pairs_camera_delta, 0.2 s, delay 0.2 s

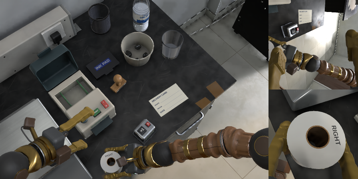R -79 241 967, -79 28 54, -3 -91 42, 69. L -131 104 781, 61 -30 74, 23 -82 -53, 100. Camera 1017, 0 -41 -91

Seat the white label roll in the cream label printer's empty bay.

R: position x=+3 y=-54 z=-65 rotation rx=-11.2 ry=-0.3 rz=+6.6 grip=-11 | L: position x=+0 y=+0 z=+0
